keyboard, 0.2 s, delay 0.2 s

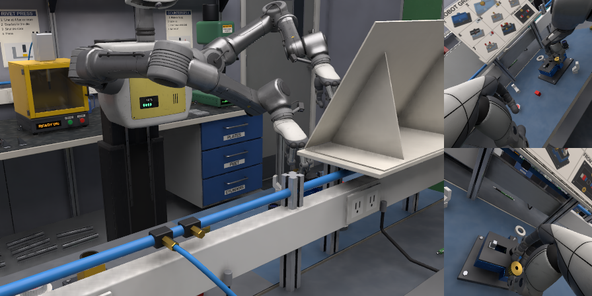R 207 414 1204, 0 100 -1, 37 0 -93, 24, tips 15 30 133, 26 71 135, 6 70 134, -11 47 60. L 340 288 1477, 0 100 0, -31 0 95, 12, tips 16 -31 122, 18 -71 123, 7 -47 80, -11 -43 71. Camera 501, 0 27 96, 100 2 0

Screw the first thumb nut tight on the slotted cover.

R> q24 z4 thumb 0 -2 1 ring 0 -1 3 L> x1
